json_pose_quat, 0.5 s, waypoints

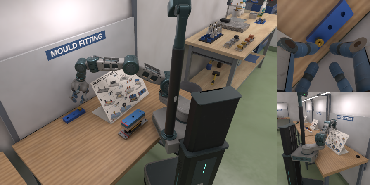R 360 636 976, 8 23 -97, 82 53 20, 38, tips 0 -28 157, 28 0 157, 0 29 157, -28 0 157. Base. Camera -793 530 1819, 78 -21 -59, -26 -97 -1
{"arm": {"position": [0.360, 0.636, 0.976], "rotation": [0.019, -0.467, -0.876, -0.122], "gripper": 0.038, "thumb": [0.000, -0.028, 0.157], "index": [0.028, 0.000, 0.157], "middle": [0.000, 0.029, 0.157], "ring": [-0.028, 0.000, 0.157]}, "base": [0.000, 0.000, 0.000]}

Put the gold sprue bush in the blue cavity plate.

{"arm": {"position": [0.364, 0.645, 0.906], "rotation": [-0.016, -0.475, -0.879, -0.030]}}
